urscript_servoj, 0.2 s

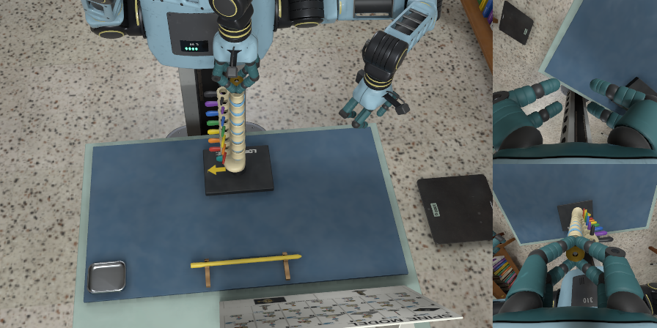R joints 151 0 -112 68 -27 98 -22, 375 49 360, 1 2 -100, -13 -99 -2, 0, tips 19 -5 130, 19 7 129, -19 6 130, -19 -5 130. L joints 144 84 -121 122 -73 107 -16, 357 347 180, 0 0 -100, 57 -82 0, 35, tips 18 25 110, 19 -25 110, -19 -25 109, -19 25 109. Torso joints 615. Base. Camera 1106 1 1219, -53 5 -85, 8 100 1
servoj([2.6352, -0.0046, -1.9551, 1.1797, -0.4743, 1.7095, -0.3827]) # right
rq_move(255) # right
set_thumb([0.019, -0.005, 0.130]) # right
set_index([0.019, 0.007, 0.129]) # right
set_middle([-0.019, 0.006, 0.130]) # right
set_ring([-0.019, -0.005, 0.130]) # right
servoj([2.5194, 1.4662, -2.1158, 2.1304, -1.2764, 1.8613, -0.2801]) # left
rq_move(176) # left
set_thumb([0.018, 0.025, 0.110]) # left
set_index([0.019, -0.025, 0.110]) # left
set_middle([-0.019, -0.025, 0.109]) # left
set_ring([-0.019, 0.025, 0.109]) # left
set_torso([0.615])
set_base([0.000, 0.000, 0.0000])

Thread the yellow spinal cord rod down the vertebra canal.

servoj([2.7244, -0.0498, -2.0762, 1.1811, -0.3639, 1.6787, 0.1828]) # right
set_thumb([0.018, 0.001, 0.127]) # right
set_index([0.019, -0.001, 0.125]) # right
set_middle([-0.019, -0.005, 0.124]) # right
set_ring([-0.019, 0.004, 0.125]) # right
servoj([2.5205, 1.4677, -2.1150, 2.1317, -1.2764, 1.8623, -0.2796]) # left
rq_move(175) # left
set_thumb([0.019, 0.025, 0.110]) # left
set_index([0.019, -0.025, 0.109]) # left
set_middle([-0.019, -0.025, 0.110]) # left
set_ring([-0.019, 0.024, 0.109]) # left
set_base([0.000, 0.000, -0.0001])
